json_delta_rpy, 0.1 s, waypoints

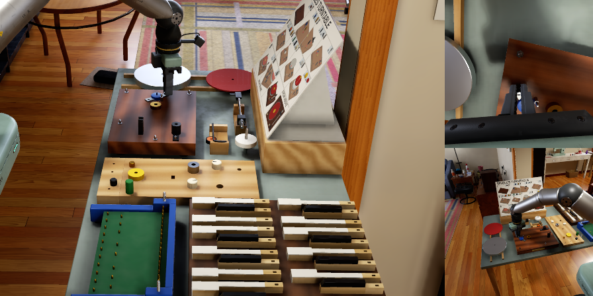R 490 457 825, 0 0 -100, 29 -96 0, 7. Base. Camera 542 -1275 1673, 5 86 -51, 100 -4 5

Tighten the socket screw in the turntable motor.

{"arm": {"position": {"x": -0.1, "y": -4.0, "z": 0.0}, "rotation": {"roll": -0.1, "pitch": 0.1, "yaw": -29.8}, "grip": 0.00}, "base": {"forward": 0.0, "left": -0.2, "turn_left": 0.0}}
